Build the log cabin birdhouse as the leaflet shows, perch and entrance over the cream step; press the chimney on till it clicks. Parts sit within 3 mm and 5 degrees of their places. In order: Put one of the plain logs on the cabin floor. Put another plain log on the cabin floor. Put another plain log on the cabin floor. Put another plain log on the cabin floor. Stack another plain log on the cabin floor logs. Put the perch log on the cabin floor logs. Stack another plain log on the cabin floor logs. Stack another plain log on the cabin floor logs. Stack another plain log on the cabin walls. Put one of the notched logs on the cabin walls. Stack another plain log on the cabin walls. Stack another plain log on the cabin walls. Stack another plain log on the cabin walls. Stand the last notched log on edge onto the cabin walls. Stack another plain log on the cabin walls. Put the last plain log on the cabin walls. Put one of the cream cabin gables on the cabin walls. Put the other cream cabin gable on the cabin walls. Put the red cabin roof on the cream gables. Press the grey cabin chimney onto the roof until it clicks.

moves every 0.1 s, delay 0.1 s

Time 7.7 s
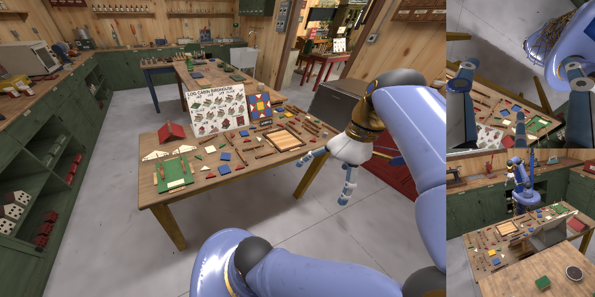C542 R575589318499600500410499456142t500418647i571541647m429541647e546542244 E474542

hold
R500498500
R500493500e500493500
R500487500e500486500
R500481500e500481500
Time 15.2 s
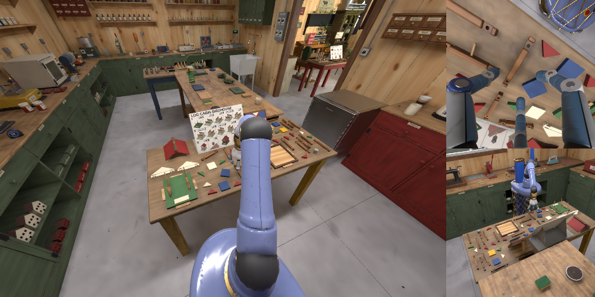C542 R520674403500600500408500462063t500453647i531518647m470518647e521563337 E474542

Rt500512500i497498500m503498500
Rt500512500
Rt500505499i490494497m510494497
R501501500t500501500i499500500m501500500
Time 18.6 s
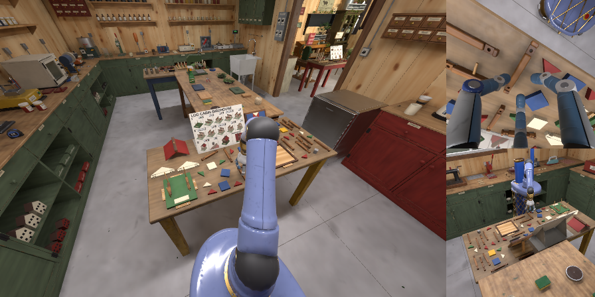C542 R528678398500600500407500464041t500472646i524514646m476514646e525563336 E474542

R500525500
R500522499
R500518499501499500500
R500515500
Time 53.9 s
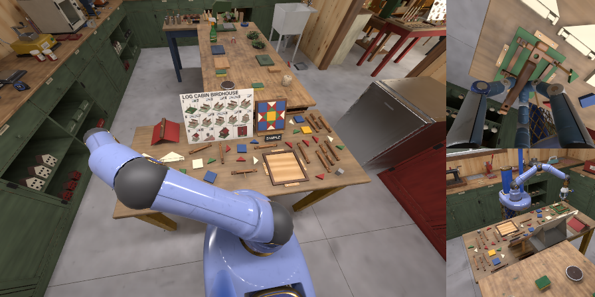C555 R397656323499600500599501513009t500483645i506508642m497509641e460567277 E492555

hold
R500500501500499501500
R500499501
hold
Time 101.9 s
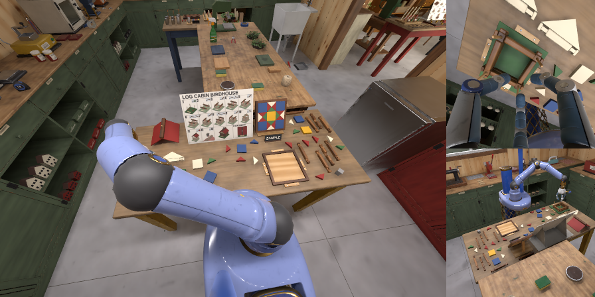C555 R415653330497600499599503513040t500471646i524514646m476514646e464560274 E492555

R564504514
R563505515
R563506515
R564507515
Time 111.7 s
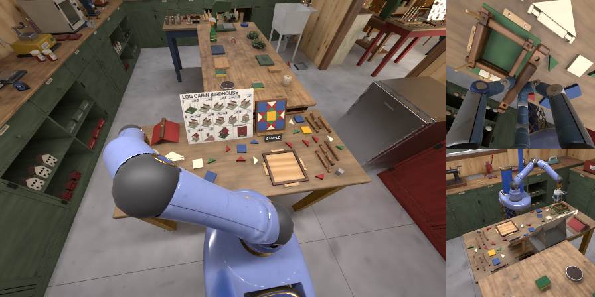C555 R422656327497600500599503512009t500482645i505508641m495508642e469555271 E492555

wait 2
R497504501
R495509502499500500500
R494511502499499500500
R495510501499499500500
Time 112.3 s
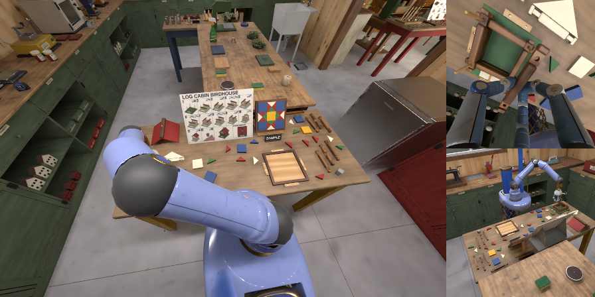C555 R421658327497600499599503512009t500482645i505508641m495508642e468556272 E492555

R497509501
R499508500
R500508500
R501508499
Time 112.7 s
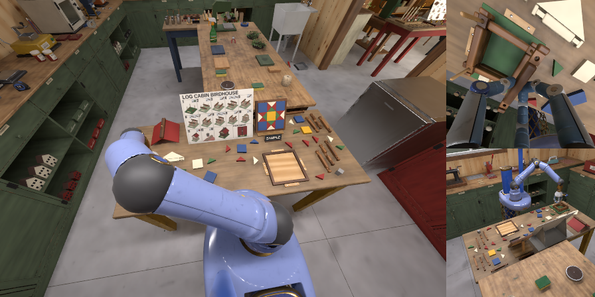C555 R420662328498600498599503513009t500482645i505508641m495508642e465559273 E492555

R501509499
hold
hold
R501501500
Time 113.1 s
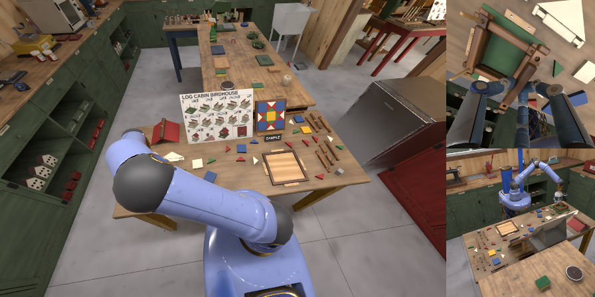C555 R419662328497600498599504513009t500483645i505508641m495508642e465559274 E492555

R501495500
R502488500
R504485500i477481478
R505489501
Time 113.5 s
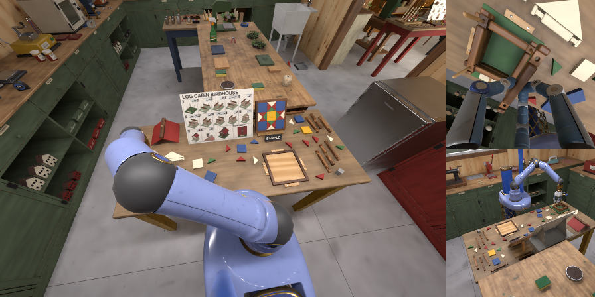C555 R420659328497600498599503513009t500483645i505508641m495508642e466558273 E492555

R506494501
R505497501
hold
hold
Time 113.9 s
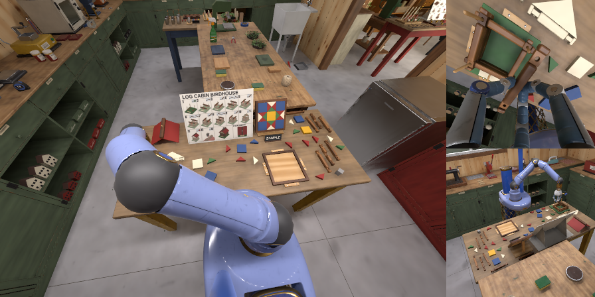C555 R422657328497600498599503513009t500483645i505508641m495508642e468556273 E492555

hold
R501499500
hold
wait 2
R497505499
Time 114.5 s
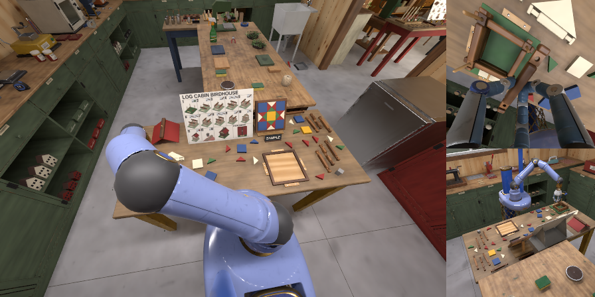C555 R423656328497600498599503513009t500483645i505508641m495508642e469555273 E492555

R495509498499499500500
R494511498
R495510499499499500500
R497508500
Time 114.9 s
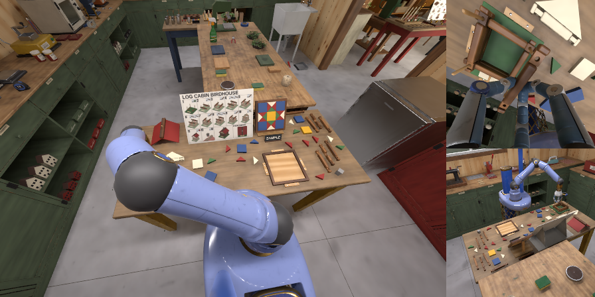C555 R421660327498600497599503514009t500483645i505508641m495508642e467558274 E492555

R499506501
R500504500
R500502498
hold
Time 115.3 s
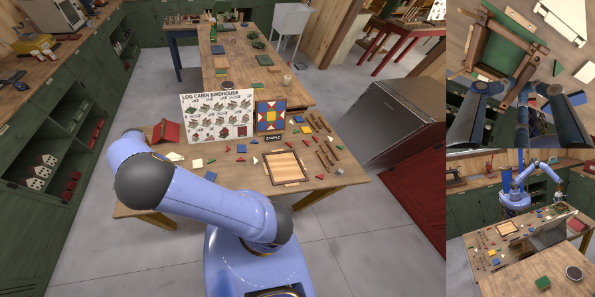C555 R420663327498600497599503515009t500483645i505508641m495508642e465559275 E492555

R501500498
R502500499
R502500501
R501500502
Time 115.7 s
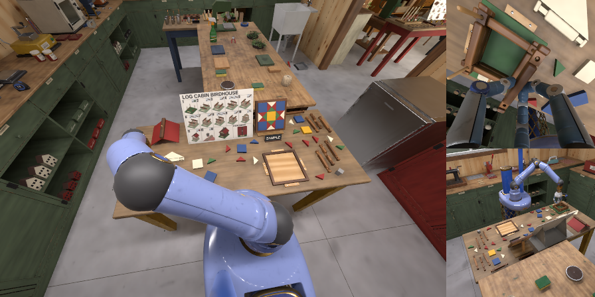C555 R420663327498600497599503514009t500483645i505508641m495508642e466559274 E492555

R500501502
R499503501e496504498
R500505499m524481477
R500504499
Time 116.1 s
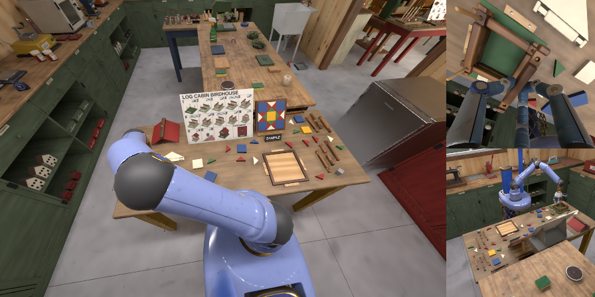C555 R420664327498600496599503514009t500483645i505508641m495508642e465560274 E492555

hold
hold
R500515500
R500530500
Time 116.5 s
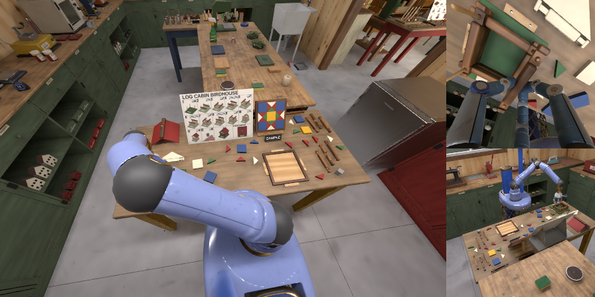C555 R420665327498600497599503514009t500483645i505508641m495508642e464561274 E492555

R500531500
R500522500
R500511499
R500503500
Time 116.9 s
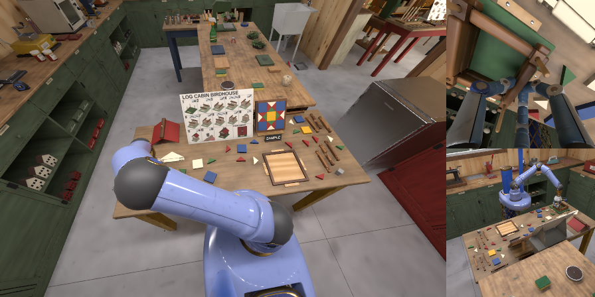C555 R420677327498600497599502514009t500483645i505508641m495508642e461566276 E492555

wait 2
Rt500515493i487490491m513489490
R501502500t500500499i499500500m501500500
Rt500499500i501500500m499500500
R502502500t500499500i501501500m499501500
R502500500t500499500i501500499m499500499
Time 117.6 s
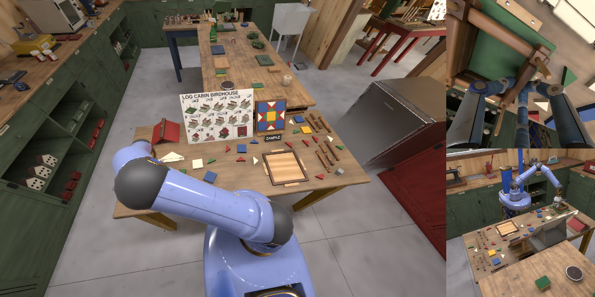C555 R420677327498600497599503515013t500480645i506509642m493509643e461566276 E492555

R502497500t500498500i501501500m499501500
R501487501t500492500i510504502m489504502
R501475501t500490500i513504503m487504503
R501462500t500493501i513503503m488503503
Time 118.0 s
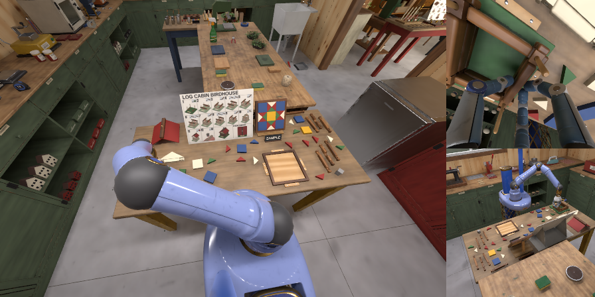C555 R421675327498600497599503514020t500476645i509511643m490511643e462565276 E492555

R502454500t500500501i509501502m492502502
R511457502i505501502
R524465506
R541482510500500499500m498500500e520480499
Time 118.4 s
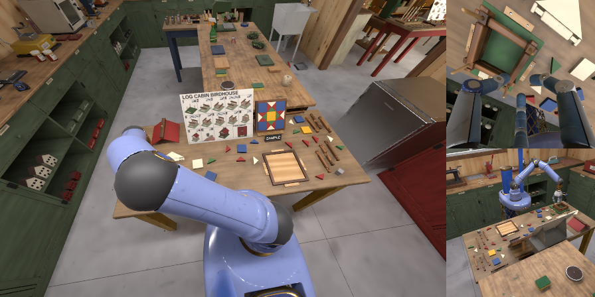C555 R423657328497600497599503514039t500472646i523514646m477514646e469556274 E492555

R554499513i501500500
R560506515
R562506515
R562506515
